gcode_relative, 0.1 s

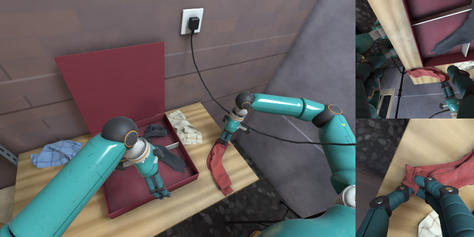R 523 -171 770, -9 15 -98, -52 84 18, 0, tips 0 -7 147, 12 6 148, -12 7 148. L 425 189 932, -12 -36 -93, 95 -30 0, 110, tips 0 64 146, 12 -63 147, -12 -63 147. Base. Camera 224 278 1447, 56 -34 -75, -43 -90 8

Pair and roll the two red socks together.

T1 G91 G1 X-1.8 Y1.9 Z7.5 A-2.2 B-1.6 C0.0 S0.0
